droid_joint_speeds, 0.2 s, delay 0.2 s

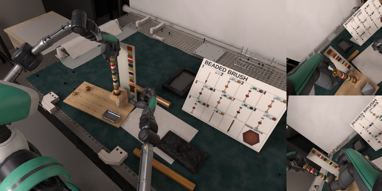R joints 59 76 -41 117 -47 13 -139, 568 -154 1075, 13 99 0, 99 -13 0, 28, tips 16 17 107, 16 77 108, 6 44 74, -10 40 66, -22 39 60. L joints 123 15 -66 73 70 -99 46, 592 10 1159, 0 0 -100, -99 12 0, 12, tips 15 -28 124, 16 -64 125, 7 -45 62, -10 -43 56, -22 -42 50. Torso joints 156. Base. Camera 116 -598 1706, 52 47 -72, 66 -75 -1

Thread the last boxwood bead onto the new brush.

[0.00, 0.00, 0.00, 0.00, 0.00, 0.00, 0.00, 0.71, 0.000, 0.000, 0.000, 0.000, 0.000, 0.000, 0.000, 0.000, 0.000, 0.000, 0.000, 0.000, 0.000, 0.000, 0.000, 0.00, 0.00, 0.00, 0.00, 0.00, 0.00, 0.00, 0.84, 0.000, 0.014, 0.001, 0.000, -0.013, 0.002, 0.000, 0.000, 0.000, 0.000, 0.000, 0.000, 0.000, 0.000, 0.000, 0.000, 0.000, 0.000, 0.00]
